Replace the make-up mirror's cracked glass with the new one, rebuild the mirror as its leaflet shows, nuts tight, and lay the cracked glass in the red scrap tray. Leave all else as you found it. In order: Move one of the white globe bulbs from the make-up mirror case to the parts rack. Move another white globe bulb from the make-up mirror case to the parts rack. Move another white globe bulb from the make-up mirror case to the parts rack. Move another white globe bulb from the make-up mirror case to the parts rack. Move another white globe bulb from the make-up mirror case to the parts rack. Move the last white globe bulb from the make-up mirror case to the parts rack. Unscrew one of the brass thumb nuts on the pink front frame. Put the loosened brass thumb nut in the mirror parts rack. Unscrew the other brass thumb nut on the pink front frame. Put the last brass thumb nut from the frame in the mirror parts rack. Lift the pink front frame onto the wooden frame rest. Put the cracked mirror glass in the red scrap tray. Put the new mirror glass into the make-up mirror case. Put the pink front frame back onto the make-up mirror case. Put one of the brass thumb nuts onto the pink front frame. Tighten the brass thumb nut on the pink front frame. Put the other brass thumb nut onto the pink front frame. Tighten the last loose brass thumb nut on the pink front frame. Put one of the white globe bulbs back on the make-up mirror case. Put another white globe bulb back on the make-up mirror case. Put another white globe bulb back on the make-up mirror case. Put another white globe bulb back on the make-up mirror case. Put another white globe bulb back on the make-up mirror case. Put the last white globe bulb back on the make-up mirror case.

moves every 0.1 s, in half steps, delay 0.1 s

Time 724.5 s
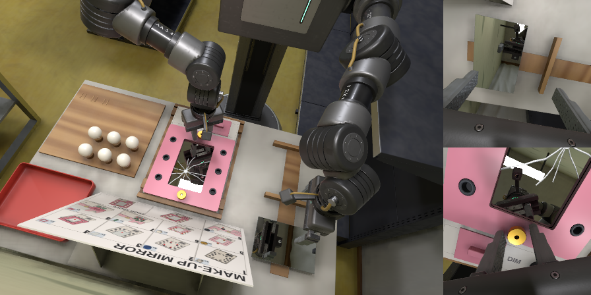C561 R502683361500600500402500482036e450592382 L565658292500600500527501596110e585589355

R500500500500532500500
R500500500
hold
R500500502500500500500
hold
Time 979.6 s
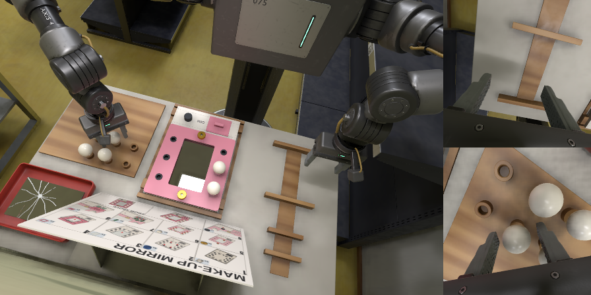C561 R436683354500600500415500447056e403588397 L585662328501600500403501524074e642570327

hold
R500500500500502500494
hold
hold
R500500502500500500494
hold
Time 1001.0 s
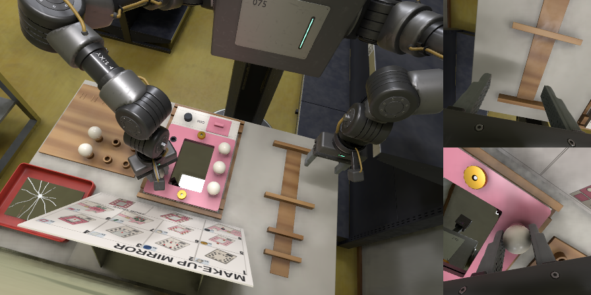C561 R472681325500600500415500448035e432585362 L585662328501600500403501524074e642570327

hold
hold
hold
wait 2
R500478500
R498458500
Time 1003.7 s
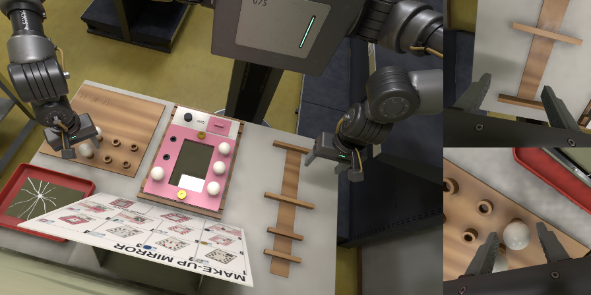C561 R418683343500600500415500447056e404588395 L585662328501600500403501524074e642570327

hold
hold
R500500500500500500494
hold
hold
hold
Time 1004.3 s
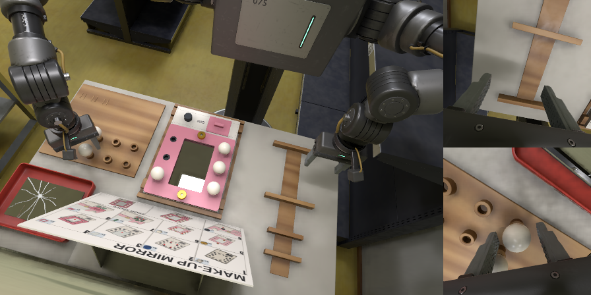C561 R418683343500600500415500448050e403589396 L585662328501600500403501524074e642570327

R502500500500500500494
hold
R500498500500500500494
hold
R500500500500500500494
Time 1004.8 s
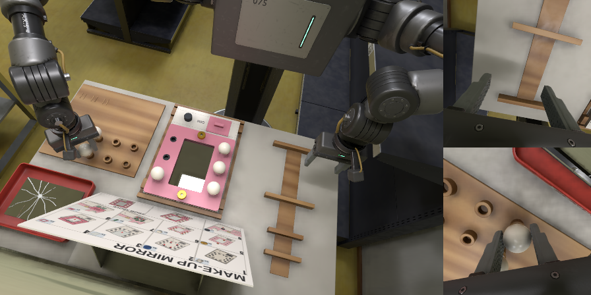C561 R418683342500600500415500448038e403589396 L585662328501600500403501524074e642570327

hold
R500500500500500500494
hold
R500500500500500500494
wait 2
R500478500
R504456501
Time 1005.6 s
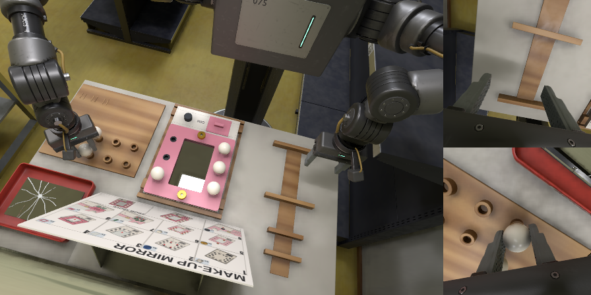C561 R418681342500600500415500447035e403588396 L585662328501600500403501524074e642570327

R518444500
R539442500
R565458498
R586478500e520478471
R592494499
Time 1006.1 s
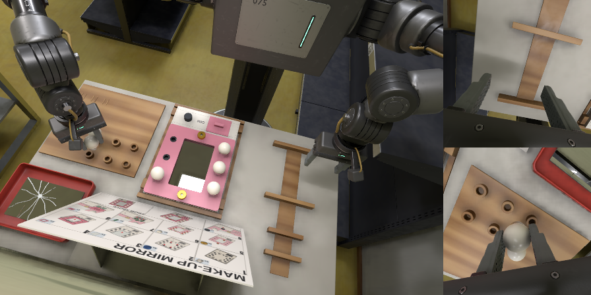C561 R431670342500600500415500448035e406581394 L585662328501600500403501524074e642570327

R594498498
R596502500
R596502500e538488449
R596502500
R594500498
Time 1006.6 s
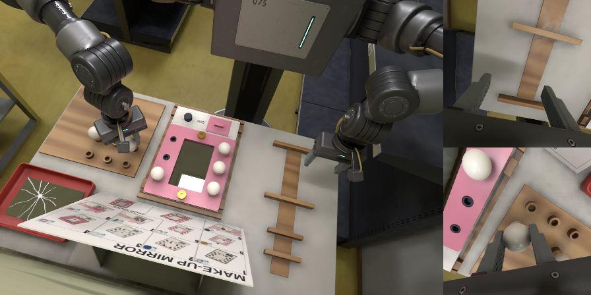C561 R457670342500600500415500448035e416578380 L585662328501600500403501524074e642570327

R585500498
R573502498
R557510500e539496461
R541518499
R523526501
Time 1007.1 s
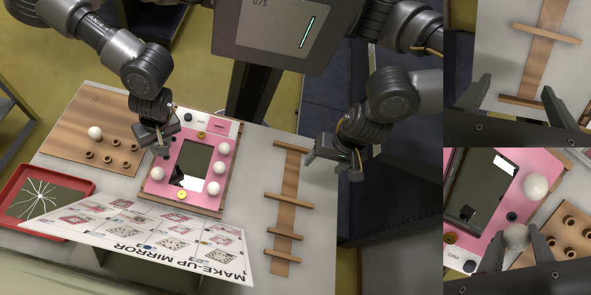C561 R475672342500600500415500448035e427578368 L585662328501600500403501524074e642570327

R506528501
R498518500
R498506500
hold
hold
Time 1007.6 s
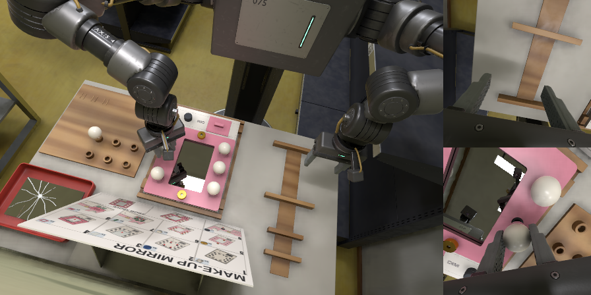C561 R476676342500600500415500448035e427581367 L585662328501600500403501524074e642570327

hold
R500502498
R499504496
R498508498
R498512500
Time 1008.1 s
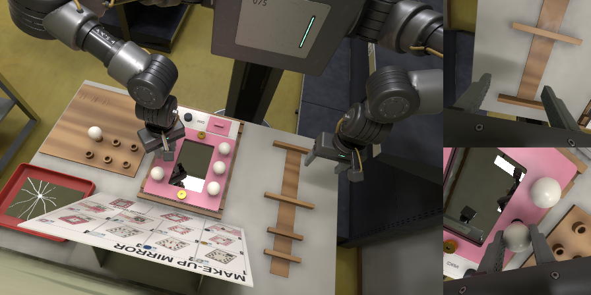C561 R476677341500600500415500447035e427581366 L585662328501600500403501524074e642570327

R498516500
R498516500
R500512500
R500508498
R500508498
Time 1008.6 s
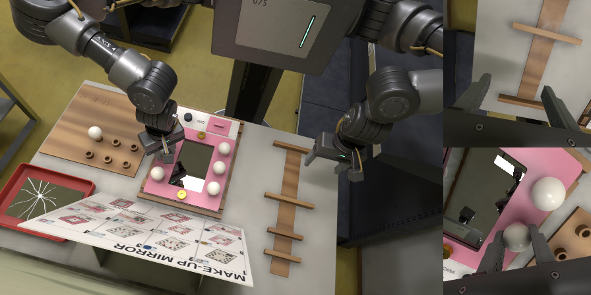C561 R476680341500600501415500448035e427584365 L585662328501600500403501524074e642570327

R500508498
R500508498
R500508498
R500510498
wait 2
R500506498
R500504498
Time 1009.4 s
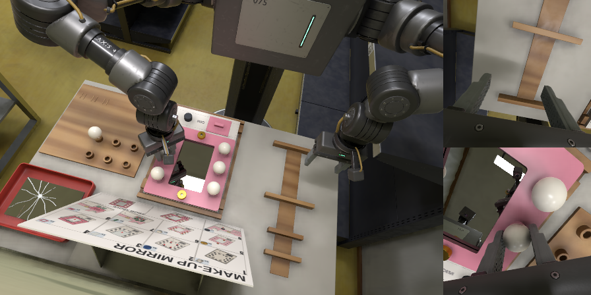C561 R476681341500600500415500448035e427585365 L585662328501600500403501524074e642570327

R500500498
R500498498
R500496498
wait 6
R500496498500500500521
hold
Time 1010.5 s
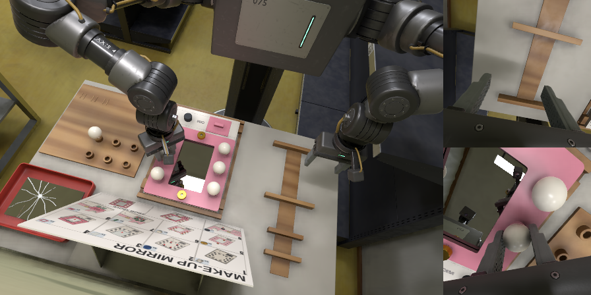C561 R476681341500600501415501447035e427585365 L585662328501600500403501524074e642570327

R500496500
hold
hold
hold
R500480502
R498460502
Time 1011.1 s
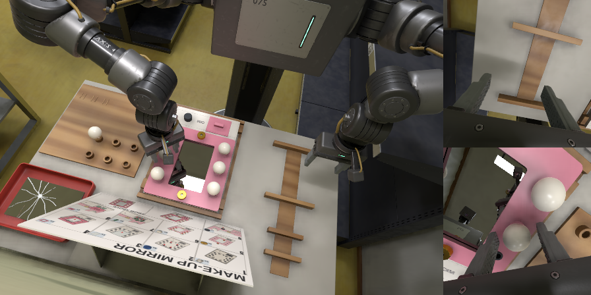C561 R476680341500600501415501448056e427583366 L585662328501600500403501524074e642570327

R485454505
R468460511
R442474517e462480549
R425490520
R417496524
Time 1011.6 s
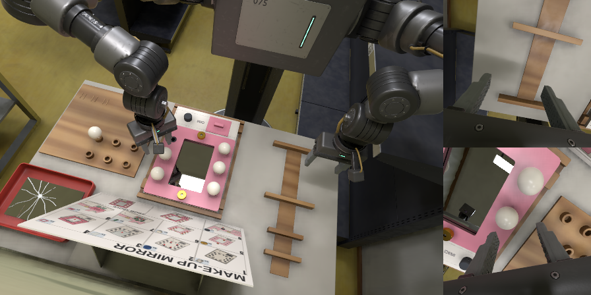C561 R467670344500600500415500447056e418578377 L585662328501600500403501524074e642570327

R414498527
R414498527
R414500527
R413500525e461510568
R413500523
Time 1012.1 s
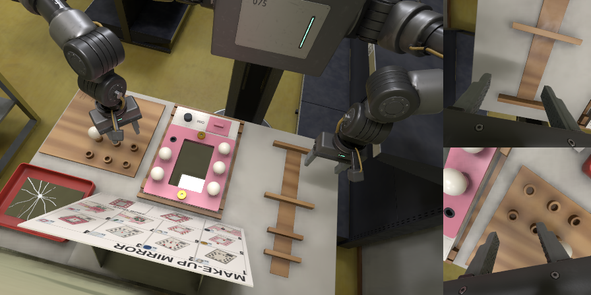C561 R443670351501600500415501447056e405582396 L585662328501600500403501524074e642570327

R417500524
R421506523
R438520517
R457534509
R478542505
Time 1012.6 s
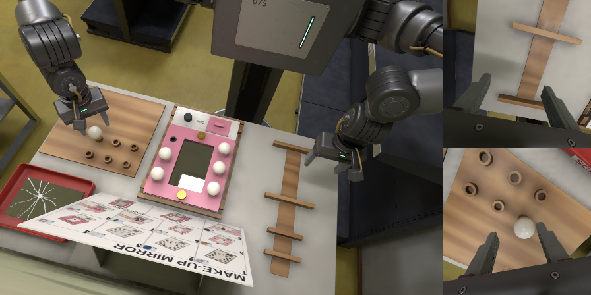C561 R423673357501600501415501447056e399587409 L585662328501600500403501524074e642570327

R494542501e499512494
R502536500
R504530499
R504516499
R502504500
